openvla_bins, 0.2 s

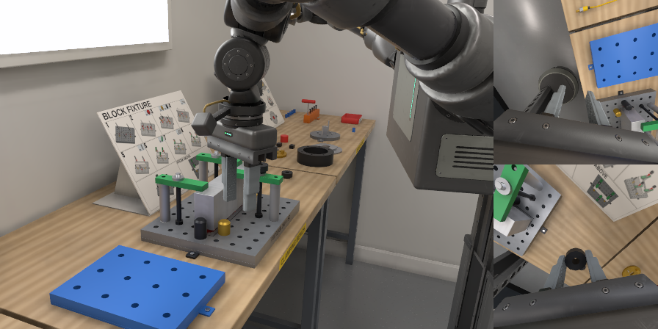R -3 -143 1365, -2 95 32, -49 -29 82, 36. L -11 52 705, -3 95 31, -64 -26 72, 39. Base. Camera 514, 3 -95 -32

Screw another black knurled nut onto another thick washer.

114 137 100 129 70 110 59 128 128 128 128 128 128 90 128 128 128
